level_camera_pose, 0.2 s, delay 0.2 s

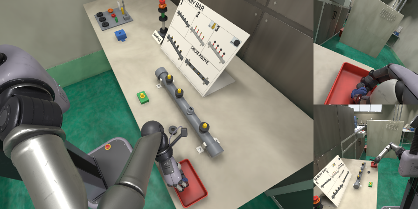R 39 596 94, 39 91 -10, 10 -15 -98, 6, tips 13 30 104, 20 49 105, 6 48 105, -9 36 47. Base. Camera 629, -7 83 55, 100 8 0
R510649273539591490510485402006t500500500i500500500m500500500r500500500 B500500500

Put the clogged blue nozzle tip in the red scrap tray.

R510650273539591490512485402014t500495500i500505500m500505500
